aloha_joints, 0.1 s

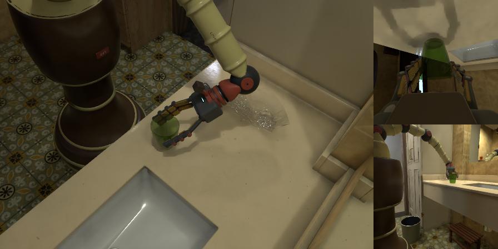R joints -6 60 26 48 -45 90 -34, 662 -131 854, -42 -75 -51, 86 -51 3, 80. Torso joints 244. Camera 1045 -508 1623, -37 46 -81, 75 66 3
[-0.101, 1.055, 0.447, 0.838, -0.778, 1.564, -0.588, 0.61, 0.244]

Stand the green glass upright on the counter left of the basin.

[-0.099, 1.044, 0.453, 0.848, -0.778, 1.555, -0.588, 0.54, 0.244]
